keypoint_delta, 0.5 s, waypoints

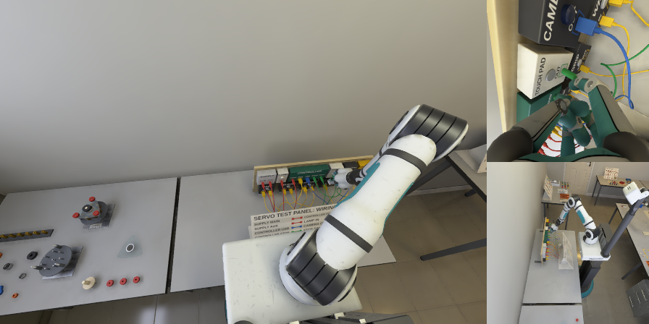R 483 875 539, -7 86 51, -50 41 -76, 24, tips 0 32 87, 16 -5 147, -9 -8 125, -10 14 146, 19 3 102. Base. Camera 1875, 0 80 60, 100 0 0

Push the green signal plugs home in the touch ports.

R455511496494500502488501494t500496513i500500501m496490485r500500500l501503491 B500500500
